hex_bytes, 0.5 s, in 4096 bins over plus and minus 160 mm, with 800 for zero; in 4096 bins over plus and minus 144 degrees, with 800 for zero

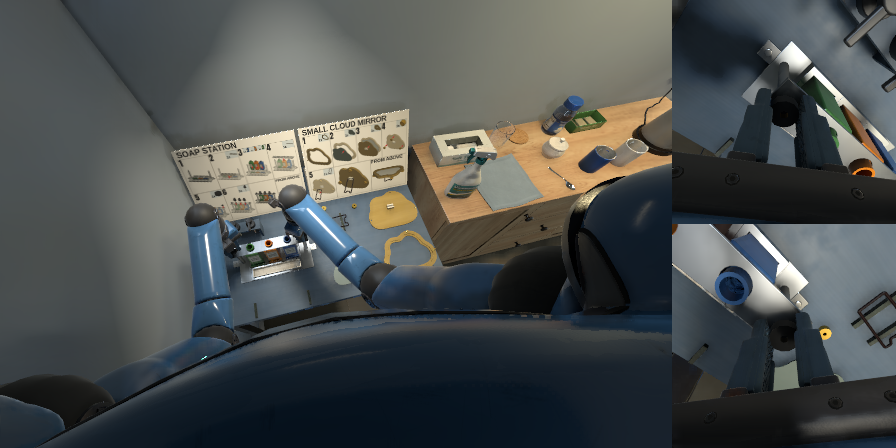R -113 824 377, 0 100 0, 34 0 94, 23. L -338 825 322, 0 100 0, 69 0 73, 24. Base. Camera 951, 0 89 45, 100 0 0

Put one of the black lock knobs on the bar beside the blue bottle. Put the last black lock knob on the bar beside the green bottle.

8018058017FF8018ADA1F7F87FC8018007FF8CB95C800800800
